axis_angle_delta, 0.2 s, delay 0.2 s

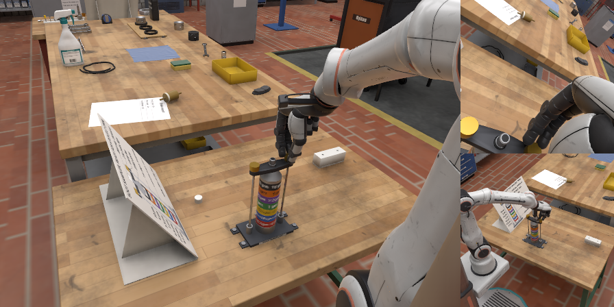R 527 -109 255, -1 1 -100, 99 -10 -1, 13, tips 21 50 176, 34 81 178, 9 88 178, -14 60 80, -31 59 72. Base. Camera -100 295 725, 78 -30 -55, -34 -94 3

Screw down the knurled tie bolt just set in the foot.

position: 0.1 -0.2 0.0; rotation: -0.04 0.00 -1.00 16.8; gripper: 0.0; thumb: 0.2 2.6 -0.9; index: -0.3 -1.2 -0.4; middle: -0.1 -1.4 -0.6; ring: 0.0 0.0 0.0; little: 0.1 0.0 0.0
base: 0.0 0.0 0.0
